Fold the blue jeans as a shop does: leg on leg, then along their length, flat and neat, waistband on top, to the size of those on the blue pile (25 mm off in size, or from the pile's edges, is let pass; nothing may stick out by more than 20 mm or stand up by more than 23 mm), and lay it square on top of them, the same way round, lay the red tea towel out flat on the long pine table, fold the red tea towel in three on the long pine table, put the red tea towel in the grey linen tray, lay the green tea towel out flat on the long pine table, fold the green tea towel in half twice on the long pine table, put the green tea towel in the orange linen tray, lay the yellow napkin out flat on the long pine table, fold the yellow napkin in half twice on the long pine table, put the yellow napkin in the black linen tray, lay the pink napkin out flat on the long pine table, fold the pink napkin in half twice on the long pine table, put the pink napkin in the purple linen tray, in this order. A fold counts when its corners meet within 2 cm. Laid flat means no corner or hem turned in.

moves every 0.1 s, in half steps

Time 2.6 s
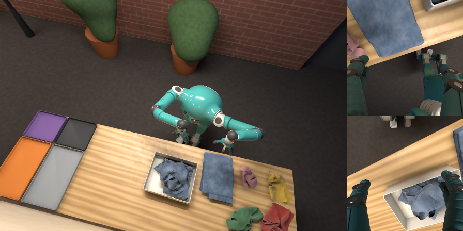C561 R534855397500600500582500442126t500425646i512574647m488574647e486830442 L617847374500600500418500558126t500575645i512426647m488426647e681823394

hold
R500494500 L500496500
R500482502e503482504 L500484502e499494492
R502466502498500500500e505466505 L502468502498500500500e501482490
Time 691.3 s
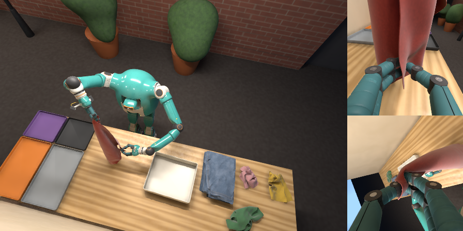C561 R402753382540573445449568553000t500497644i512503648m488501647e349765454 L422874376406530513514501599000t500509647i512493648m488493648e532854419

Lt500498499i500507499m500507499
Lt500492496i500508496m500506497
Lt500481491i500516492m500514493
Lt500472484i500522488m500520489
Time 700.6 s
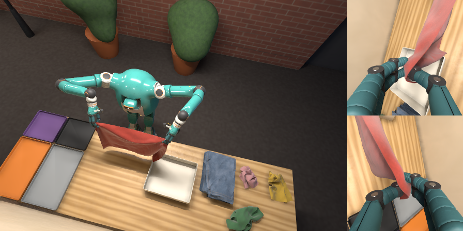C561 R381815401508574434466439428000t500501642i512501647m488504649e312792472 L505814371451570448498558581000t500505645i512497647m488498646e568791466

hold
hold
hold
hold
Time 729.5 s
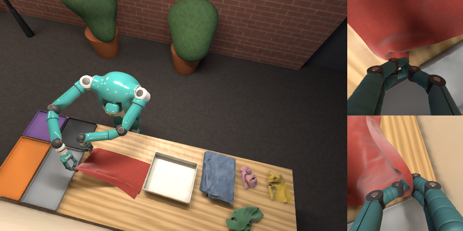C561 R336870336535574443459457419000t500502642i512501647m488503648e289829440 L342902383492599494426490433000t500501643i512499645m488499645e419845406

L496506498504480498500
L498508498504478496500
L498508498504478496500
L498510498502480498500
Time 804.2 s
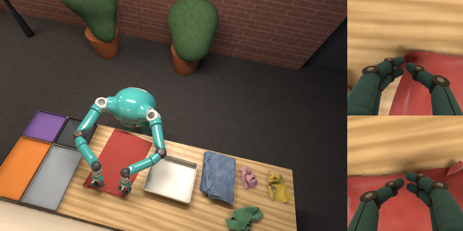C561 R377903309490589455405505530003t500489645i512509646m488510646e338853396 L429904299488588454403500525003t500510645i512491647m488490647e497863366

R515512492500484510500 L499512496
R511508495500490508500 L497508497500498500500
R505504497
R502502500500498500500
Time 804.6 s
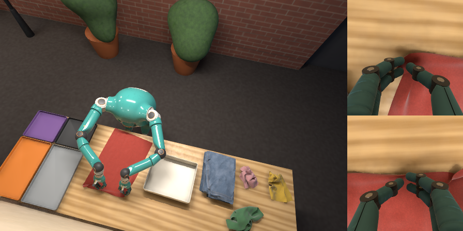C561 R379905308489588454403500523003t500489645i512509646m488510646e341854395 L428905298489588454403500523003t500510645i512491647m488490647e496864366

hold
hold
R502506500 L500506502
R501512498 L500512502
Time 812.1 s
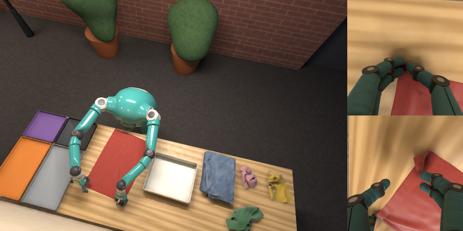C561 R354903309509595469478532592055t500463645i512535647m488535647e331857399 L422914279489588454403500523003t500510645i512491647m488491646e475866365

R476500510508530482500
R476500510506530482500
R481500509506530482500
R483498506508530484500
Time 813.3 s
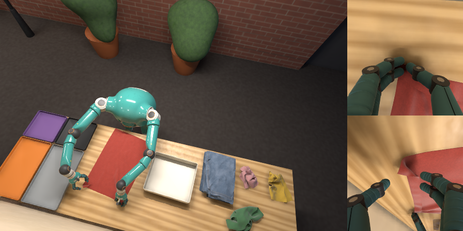C561 R345904313526593474551510585055t500463645i512535647m488535647e324860403 L422914279489588454403500523003t500510645i512491647m488491646e475866365

R501526494513520493500 Lm500498502
R501526494509514496500
R499520494507510496500
R497512497 L500504500
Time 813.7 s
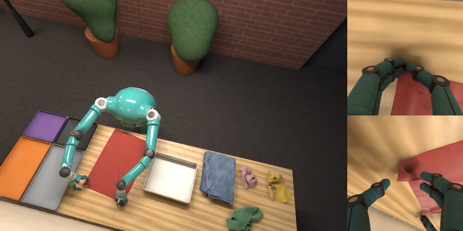C561 R345909312528593478561501579055t500463645i512535647m488535647e330861400 L422914279489588454403500523002t500510645i512491647m488491647e474866365

hold
Lm500498501
Lm500498500
L500504500
R500506498
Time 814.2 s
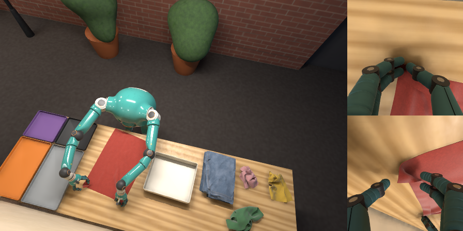C561 R345910312528593478561500579055t500463645i512535647m488535647e330861400 L422914279489588454403500523003t500510645i512491647m488490647e474866365

R501512498
R500516500
R500516500
R498518499
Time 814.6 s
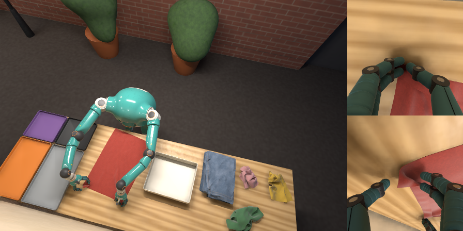C561 R345913312528593478561500579055t500463645i512535647m488535647e330862400 L422914279489588454403500523003t500510645i512491647m488490647e475866365

R500516498
R500510498 L501504498
hold
R502502500
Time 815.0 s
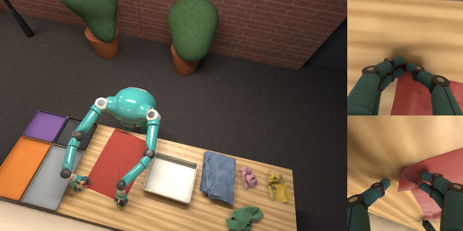C561 R344914312528593478561500579055t500463645i512536646m488535647e331863399 L422914279489588454403500523003t500510645i512491647m488491646e474866365

L500502500
hold
Rt500504500i500496500m500496500 L500504500
Rt500505500i500495500m500495500
Rt500505500m500495500
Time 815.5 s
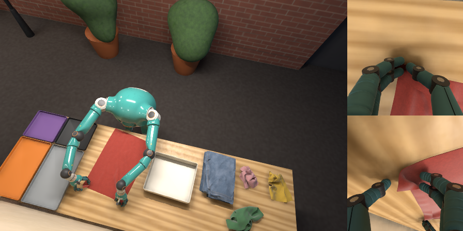C561 R345914312528593478561500579050t500466645i512534646m488533647e331863399 L422914279489588454403500523003t500510645i512491647m488490647e474866365

Rt500505500i500495500m500495500
Rt500505500i500495500m500495500
Rt500505500m500495500
Rt500505500i500495500m500495500 Lm500499501
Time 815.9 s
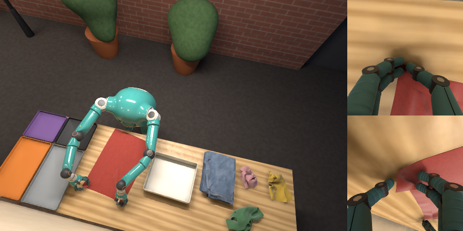C561 R345914312528593478561500579040t500472646i512530646m488527647e331863399 L422914279489588454403500523003t500510645i512491647m488490647e474866365

Rt500505500i500495500m500495500
Rt500505500m500495500
Rt500505500i500495500m500495500
Rt500505500i500495500m500495500
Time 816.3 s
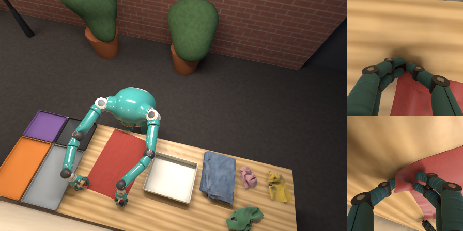C561 R345914312528593478561500579029t500478645i512527646m488522647e331863399 L422914279489588454403500523003t500510645i512491647m488491647e474866365

Rt500505500m500495500
Rt500505500i500495500m500495500
Rt500505500i500495500m500495500
Rt500505500i500495500m500495500
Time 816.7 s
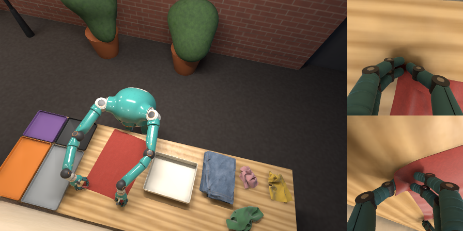C561 R345914312528593478561500579019t500483645i512523647m488516647e331863399 L422914279489588454403500523003t500510645i512491647m488491647e474866365

Rt500505500i500495500m500495500
Rt500505500i500495500m500494500
Rt500505500i500495500m500494500
Rt500505500i500494500m500494500
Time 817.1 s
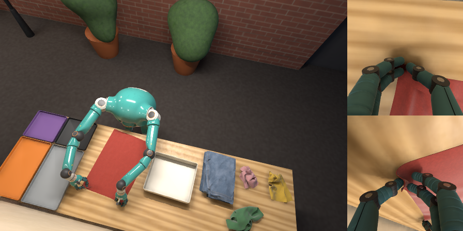C561 R345914312528593478561500579008t500489646i512520647m488510647e331863399 L422914279489588454403500523003t500510645i512491647m488491647e474866365

Rt500505500i500494500m500494500
Rt500505500i500494500m500494500
Rt500505500i500493500m500494500 Lm500498500
Rt500506499i500493499m500494499
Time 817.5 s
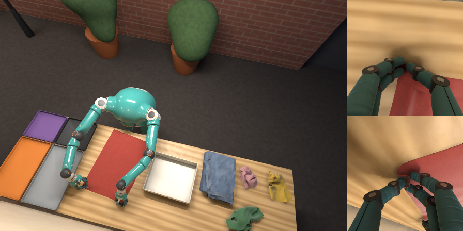C561 R345914312528593478561500579000t500493647i512516648m488505648e331863399 L422914279489588454403500523003t500510645i512491647m488491646e474866365

Rt500504499i500492499
Rt500502499i500492499 L500504498
Ri500492499m500495498 Lm500499501
Ri500491498
Ri500491498
Ri500491498
Rt500508496i500493497m500492496
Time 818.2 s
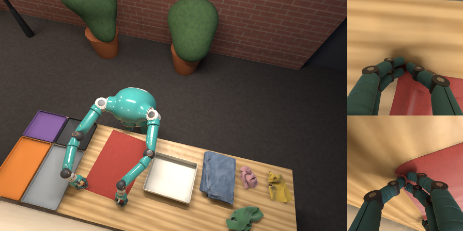C561 R345914312528593478561500579000t500492647i512511648m488504648e331863399 L422914279489588454403500523002t500510645i512491647m488491646e474866365

Rt500518491i500486494m500485493
Rt500527484i500479489m500478488
R500500498t500530482i500476488m500476487
R501494498t500529482m500476486
R503482497t500527484i500478489m500477488 Lm500498502
R503474497t500521488i500483492m500482491
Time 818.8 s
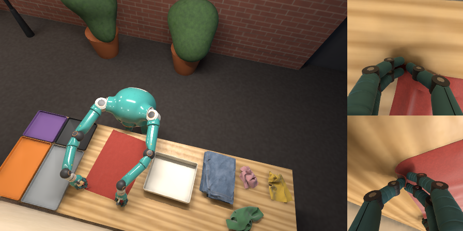C561 R345911312528593478561500579000t500492647i512511648m488504648e331862399 L422914279489588454403500523002t500510645i512491647m488491647e474866365

R505468497t500516493i500487495m500486494
R507462494498500500500 L500504500
R506458492494502499500
R504460493489502498500t500516492
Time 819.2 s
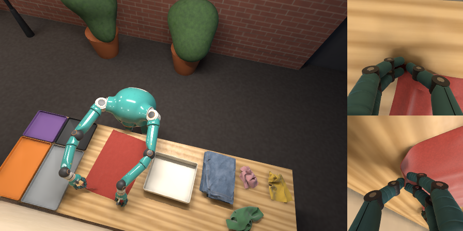C561 R346903310528593475562503578000t500492647i512511648m488505648e331858399 L422914279489588454403500523002t500510645i512491647m488491647e474866365

R504462493487502497500
R504462493487502497500
R506464490489500498500 Lm500498500
R507466488489500498500
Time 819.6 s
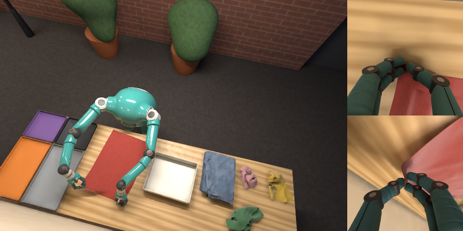C561 R347895308529590466563509577000t500492647i512511648m488505648e326856402 L422914279489588454403500523003t500510645i512491647m488491647e475866365

R507468488489502498500
R504472491491502498500 L500502500
R502480491493500498500
R502488493496500499500 Lm500498501
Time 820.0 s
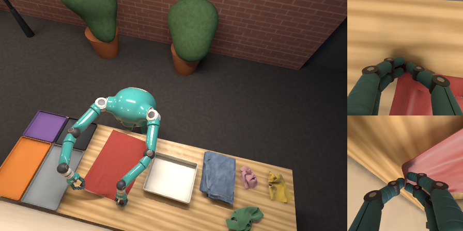C561 R348890306530587461563513576000t500492647i512511648m488505648e325855402 L422914279489588454403500523003t500510645i512491647m488490646e475866365

L500504498
hold
L500502500
R500502498
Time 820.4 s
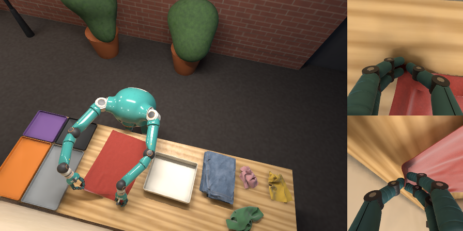C561 R348889306530587460564513576000t500492647i512511648m488505648e325854402 L422914279489588454403500523003t500510645i512491647m488490646e474866365

hold
hold
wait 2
R498500499498500500500
R495498497
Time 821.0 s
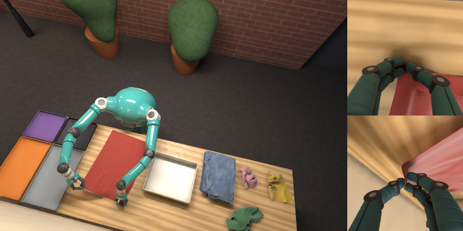C561 R348889306529587460564514576000t500492647i512511648m488505648e325854402 L422914279489588454403500523003t500510645i512491647m488490646e474866365

R493500496498500499500
R491500496496500499500
R489500497496502499500
R489498497496502499500
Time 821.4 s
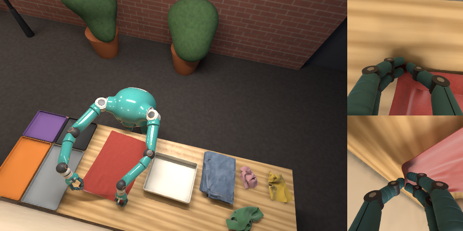C561 R346889305530585457564515575000t500492647i512511648m488505648e324855403 L422914279489588454403500523003t500510645i512491647m488490647e474866365

R489500497496500499500
R488500495494500499500
R488498495
R488498495496500499500
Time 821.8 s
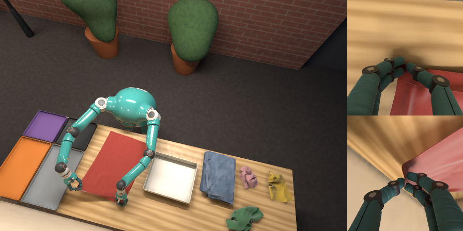C561 R344888304530584454564518575000t500492647i512511648m488505648e323856404 L422914279489588454403500523003t500510645i512491647m488490647e474866365

R490498494496500499500
R491500496496502499500
R489500497496502499500
R489500497496500501500
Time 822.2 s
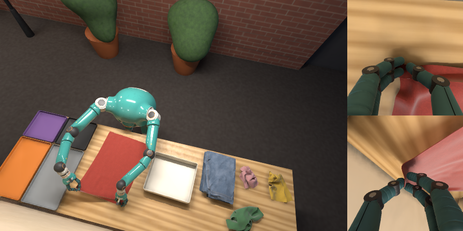C561 R342888303531582451565519573000t500492647i512511648m488505648e321856405 L422914279489588454403500523003t500510645i512491647m488491646e474866365

R493498496496500501500
R495498497
R498500499
Lm500498502
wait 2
